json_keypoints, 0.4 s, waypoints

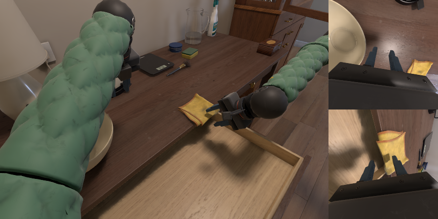R 725 -22 778, 71 -1 -71, 71 0 71, 50. L 921 226 921, 26 -3 -97, -10 -100 0, 34. Camera 488 441 1228, 56 -52 -64, -69 -72 -2
{"right": {"points": [640.7, -20.7, 862.7, 700.5, -22.1, 752.9, 750.1, -22.3, 802.3]}, "left": {"points": [890.2, 229.2, 1037.4, 918.4, 199.2, 921.4, 923.5, 253.1, 921.4]}}

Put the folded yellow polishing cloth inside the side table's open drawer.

{"right": {"points": [626.5, -20.2, 862.8, 686.3, -21.6, 753.0, 735.9, -21.9, 802.3]}, "left": {"points": [890.5, 229.3, 1037.9, 918.5, 198.9, 922.0, 924.1, 252.8, 921.9]}}
